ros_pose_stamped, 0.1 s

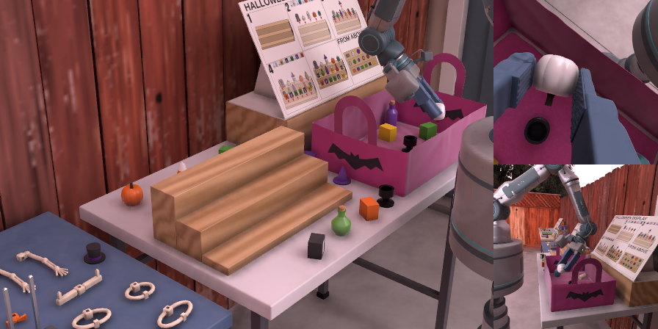R 346 -235 134, -65 -18 -74, -31 95 4, 42. Base. Camera -357 1508 861, 54 -72 -43, -80 -60 -1
pose: {position: {x: 0.3465, y: -0.2351, z: 0.1341}, orientation: {x: 0.153, y: -0.920, z: 0.038, w: 0.358}}
gripper: {position: 0.0417}
base: {forward: 0.0000, left: 0.0000, turn_left: 0.000}

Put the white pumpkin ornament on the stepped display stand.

pose: {position: {x: 0.3652, y: -0.1887, z: 0.1697}, orientation: {x: 0.231, y: -0.922, z: 0.018, w: 0.311}}
gripper: {position: 0.0310}
